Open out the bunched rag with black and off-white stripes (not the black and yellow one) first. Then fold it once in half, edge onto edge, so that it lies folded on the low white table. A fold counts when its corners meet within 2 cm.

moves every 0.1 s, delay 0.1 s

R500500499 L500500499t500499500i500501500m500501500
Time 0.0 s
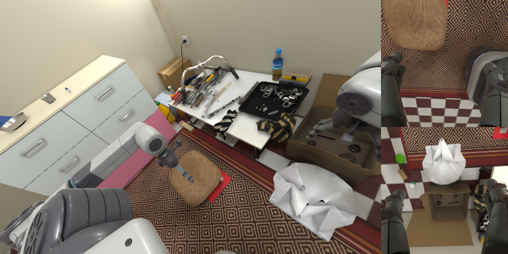C545 R567615308500600500430500571126t500425646i512574647m488574647e593566216 L431636321500600500570500429126t500575645i512426647m488426647e357571262

L504502507t500494500i500506500m500506500
L511504520501500499500t500488500i500512500m500512500
L517506532502500498500t500489500i500511500m500511500
L522508540502500498500t500491500i500511500m500511500
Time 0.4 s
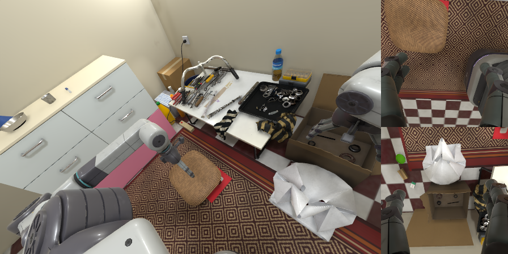C545 R567615309500600500430500571126t500425646i512574647m488574647e593566216 L434638327501600500570500429114t500566646i512435647m488435647e358572268

L524508544502500498500t500493500i500511500m500511500
L524508544503500498500t500494500i500511500m500511500
L524508544503500497500t500494500i500511500m500511500
L525508544503500497500t500494500i500511500m500511500
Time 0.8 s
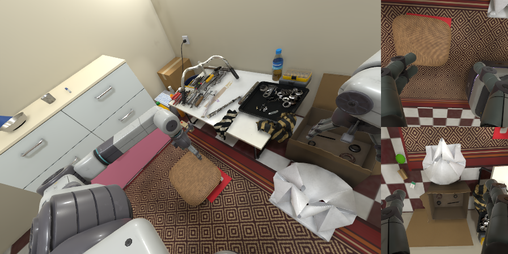C545 R566615308500600500429500571126t500425646i512574647m488574647e593566216 L444641346503600503570500429091t500557646i512448647m488448647e364572288

L525509544503500497500t500493500i500511500m500511500
L526509544503500497500t500492500i500511500m500511500
L521507537t500491500i500512500m500512500
L514505526502500498500t500491500i500512500m500512500e521477529
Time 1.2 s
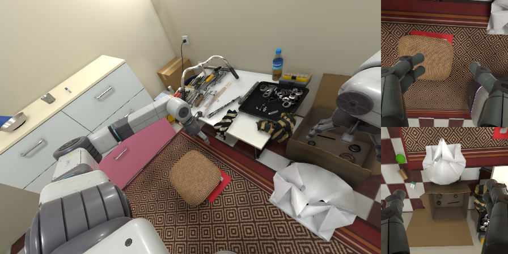C545 R567615308500600500429500571126t500425646i512574647m488574647e593566216 L455645365506600506570500429070t500548646i512462647m488462647e374564309

L509504520502500498500t500491500i500512500m500512500e514491516
L508505517502500498500t500491500i500511500m500511500e510510507
L509504517t500489500i500506500m500506500e510527502
L513509523502500498500t500488500i500504500m500504500e517549498
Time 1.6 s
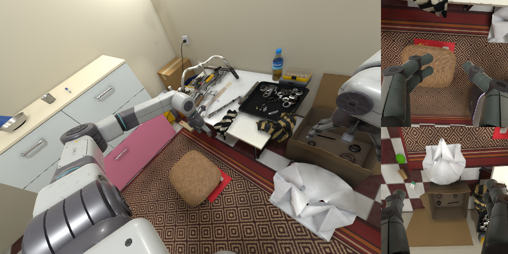C545 R566615308500600500429500571126t500425646i512574647m488574647e593566216 L459647375508599508571500429045t500537646i512475647m488475647e381559318

L519515533502500498500t500488500e528553502
R500500499 L524519538503500497500t500494498i500506498m500506498e539546508
L525522539503500497500t500499500i500501500m500501500
L524524539504501497500t500498500
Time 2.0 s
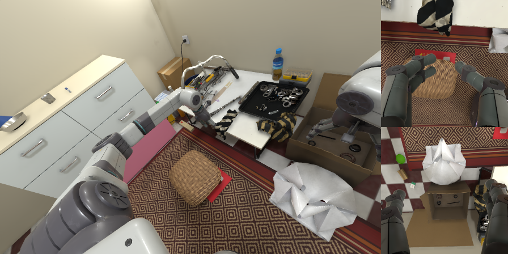C545 R566615308500600500430500571126t500425646i512574647m488574647e593566216 L468654390512599510571499429029t500525645i512480646m488480646e391578319

L523528538504500498500
L522528537504500498500i500499500m500499500
L521527535504500497500
L517523528
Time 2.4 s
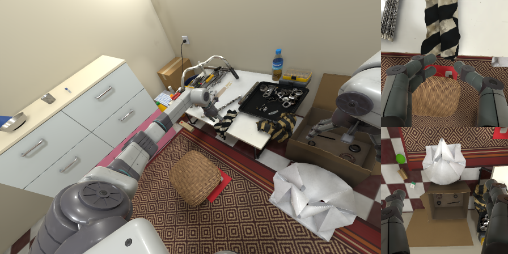C545 R566615308500600500429500571126t500425646i512574647m488574647e593566216 L478666407515598514570499429028t500524646i512479647m488479647e412589323

L513518521503500499500
L507510513
L502505504
hold
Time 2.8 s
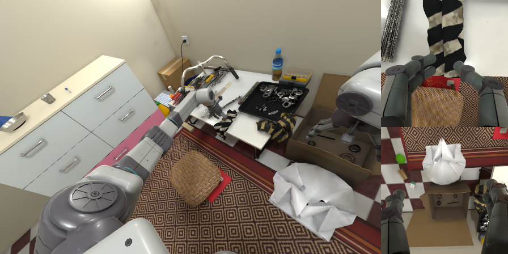C545 R566615308500600500429500571126t500425646i512574647m488574647e593566216 L482672415517597517570500429028t500524646i512478647m488478647e427590326

hold
hold
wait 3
L499499498
hold
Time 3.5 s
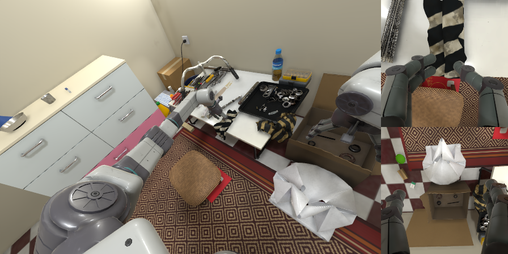C545 R566615308500600500429500571126t500425646i512574647m488574647e593566216 L482672415517597517570500429028t500524646i512478647m488478647e427591326

hold
hold
L502511500
L503522501
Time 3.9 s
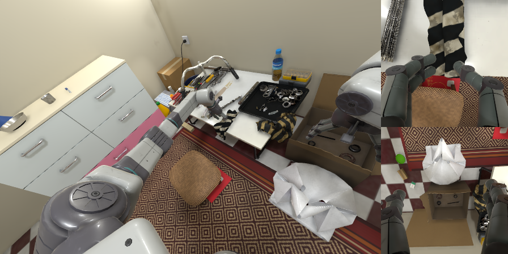C545 R566615308500600500429500571126t500425646i512574647m488574647e593566216 L482672415517597517570500429028t500524646i512478647m488478647e426591326

L504526501
L503521502
L502512500
L500504499
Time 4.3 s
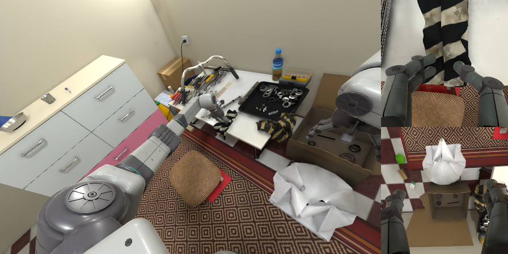C545 R566615308500600500429500571126t500425646i512574647m488574647e593566216 L484682416517597517570500429028t500524646i512478647m488478647e435591327

hold
hold
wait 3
L500501498
L500502498
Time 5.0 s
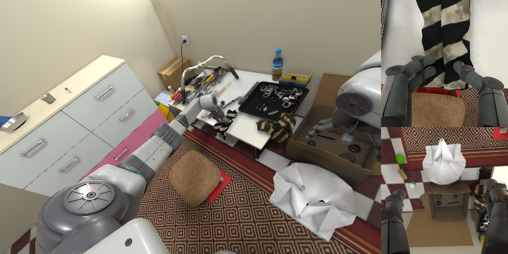C545 R566615308500600500429500571126t500425646i512574647m488574647e593566216 L484683416517597517570500429028t500524646i512478647m488478647e437591327

L500502498
L499502499
L499502499
L500502498
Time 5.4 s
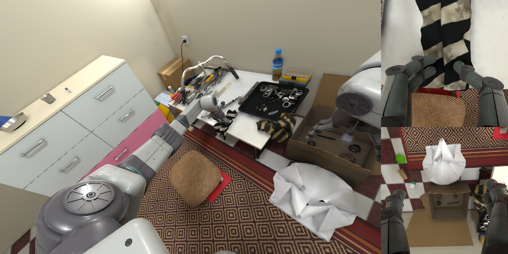C545 R566615308500600500429500571126t500425646i512574647m488574647e593566216 L484684416517597517570500429028t500524646i512478647m488478647e437591327

L500502498
L499503498
L499504498
L500499498
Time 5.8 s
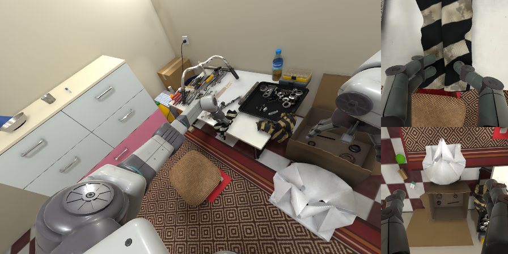C545 R567620306500600500430500571126t500425646i512574647m488574647e592572214 L485691415517597517570500428028t500524646i512478647m488479646e439596326

Lm500498501
hold
hold
hold
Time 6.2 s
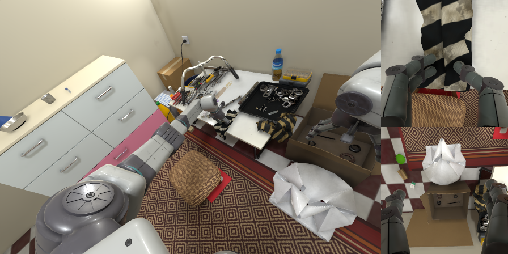C545 R566615308500600500429500571126t500425646i512574647m488574647e593566216 L484685416517597517570500429028t500524646i512478647m488478646e438591327

hold
L500500498501499500500m500498501
L500501498502499501500
L499502498502499501500
L499502498501499501500
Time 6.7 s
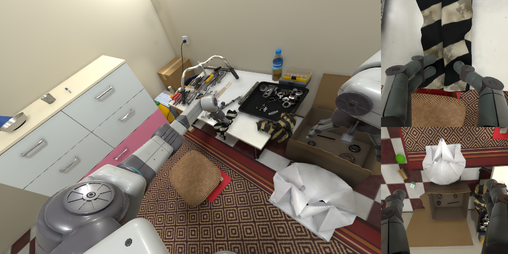C545 R566620306500600500430500571126t500425646i512574647m488574647e592572214 L485691415516597518570502429028t500524646i512478647m488478646e438597326

hold
hold
L499501498
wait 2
L499502498501500501500
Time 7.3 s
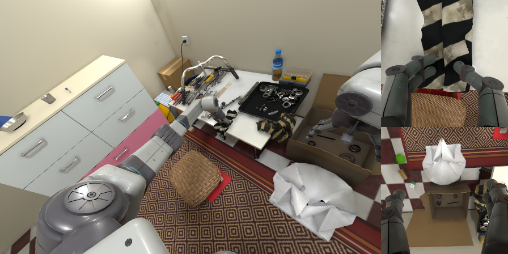C545 R566621306500600500430500571126t500425646i512574647m488574647e592572214 L485691415515597520571503430028t500524646i512478647m488478646e437597325

L499502498502500503500
L499503498503500503500
Lm500498501
hold
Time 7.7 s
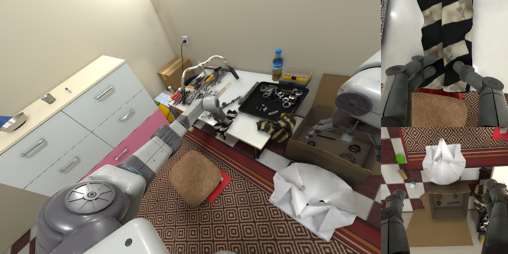C545 R566620306500600500430500571126t500425646i512574647m488574647e592572214 L485691415513597522571507430028t500523645i512478647m488477647e436598325

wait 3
L499503498t500503500i500497500m500497500
L500503497499500501500t500504500
L501504497t500507500i500495500m500494500
L501503496499500500500t500507501m500494500
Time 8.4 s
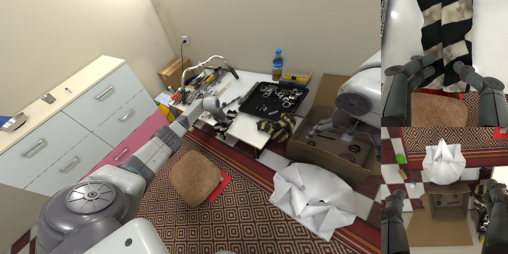C545 R566621307500600500430500571126t500425646i512574647m488574647e592572214 L485691415512597522571507430030t500523645i512476647m488476647e436598325

L501503496t500510501i500495500m500492500
L501503496t500509501m500492500
L501502495499500500500t500511501i500495500m500491500
L501503495t500510501m500497500
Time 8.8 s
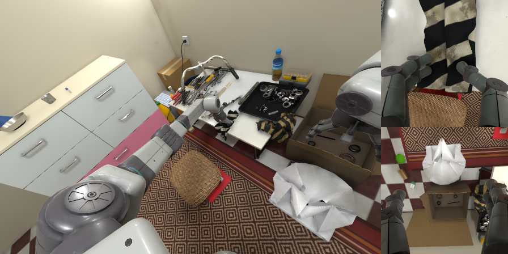C545 R567620306500600500430500571126t500425646i512574647m488574647e592572214 L486691414513597521571506430042t500529645i512471647m488469646e437598325

L501503496t500511501i500495500m500498500
L502503496t500510501
L501503496
Lt500505501
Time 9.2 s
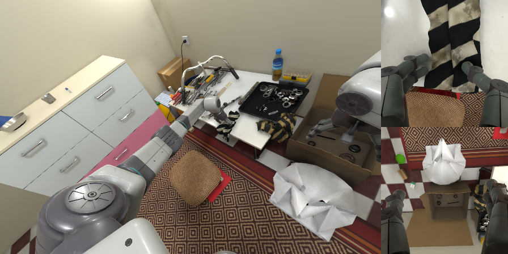C545 R567620306500600500430500571126t500425646i512574647m488574647e592572214 L487691413513597520571505430055t500538645i512466647m488465646e437598325

L499503497501500501500t500503501
Lt500501501
hold
Lt500500501
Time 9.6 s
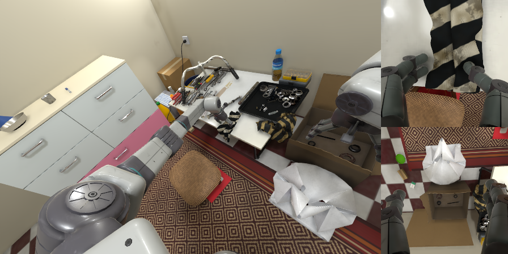C545 R567620306500600500430500571126t500425646i512574647m488574647e592572214 L487691413513597520571505430058t500540646i512466647m488465646e436598325

Lt500499500
Lt500498500
L500503498502500502500t500496500i500501500m500502500
L501503496504500504500t500496500i500503500m500503500
L501502495505500505500t500487498i500510498m500510499
L501503495504499504500t500476494i500520496m500519496
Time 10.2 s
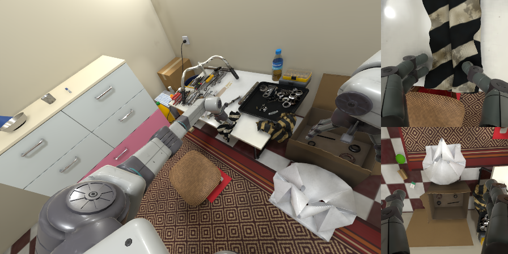C545 R566620307500600500430500571126t500425646i512574647m488574647e592572214 L488691412512597522571507430054t500537646i512466647m488466646e435599325

L501503496503499503500t500475493i500520495m500520495
L502501497502499503500t500475490i500522493m500522493
L502499497502499502500t500509505i500493503m500493503
L502500496502500501500
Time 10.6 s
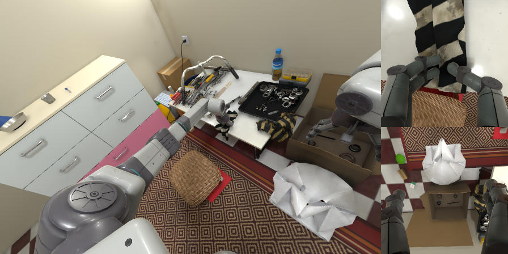C545 R566615308500600500429500571126t500425646i512574647m488574647e592566216 L487686412507596526572514432004t500510638i512488642m488488641e433594325

hold
L500502498498501499500t500510503
L499505499496501497500t500508502
L500505499496501496500t500509502
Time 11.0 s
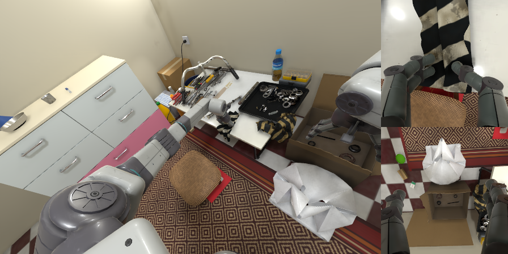C545 R567620306500600500430500571126t500425646i512574647m488574647e592572214 L489691411507596527571514431027t500521644i512477646m488476646e433600324

L499504498497501497500t500509502
L500504498498501499500t500509502
Lt500508502
Lt500508502
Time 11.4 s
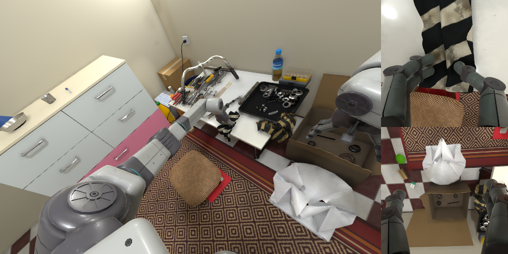C545 R567621306500600500430500571126t500425646i512574647m488574647e592572214 L489691411512597522571507430032t500524644i512476646m488475646e434599324

Lt500507502
hold
Lt500506502
hold
Lt500506502
L499505497500500500500t500508502i500498500m500498500
L499504497498500499500
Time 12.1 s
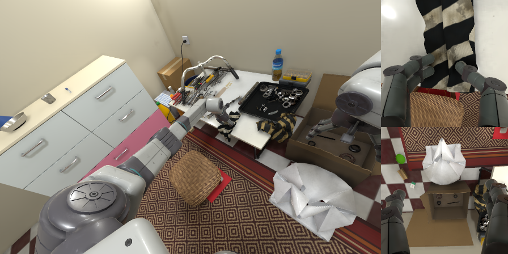C545 R567620306500600500430500571126t500425646i512574647m488574647e592572214 L489691411512597522571507429034t500527645i512476646m488475646e435599324

L499504498497501498500t500510502i500496500m500496500
L500504498498501498500
L500504497499501499500t500509501i500496500m500496500
Li500497500m500496500
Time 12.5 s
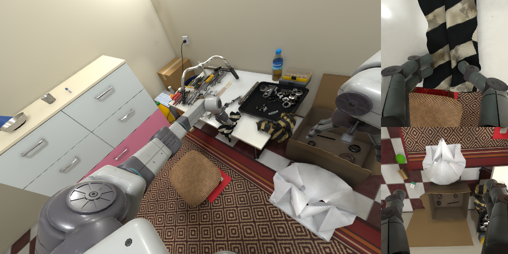C545 R567621306500600500430500571126t500425646i512574647m488574647e592572214 L489691411516597519570503429042t500532647i512473646m488473646e435599324

Lt500507500i500496500m500494501
L499504498500500500500m500494501
Lt500506499i500496500m500491501
Lt500503499m500490501
